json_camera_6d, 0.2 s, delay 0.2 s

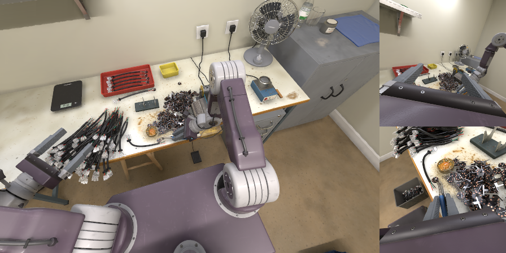R -77 52 889, -67 36 65, 4 -85 52, 20. L -377 45 558, 46 -72 52, 88 41 -22, 110. Camera 1571, 0 -52 -86
{"right": {"position": [-0.077, 0.052, 0.889], "rotation": [-0.740, -0.374, -0.559, 0.040, -0.854, 0.519], "gripper": 0.020}, "left": {"position": [-0.377, 0.045, 0.558], "rotation": [0.058, -0.558, -0.827, 0.885, 0.413, -0.216], "gripper": 0.110}}

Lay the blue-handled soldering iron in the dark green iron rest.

{"right": {"position": [-0.133, 0.039, 0.856], "rotation": [-0.712, -0.354, -0.606, -0.004, -0.861, 0.508], "gripper": 0.000}, "left": {"position": [-0.377, 0.045, 0.558], "rotation": [0.059, -0.558, -0.828, 0.885, 0.414, -0.215], "gripper": 0.110}}
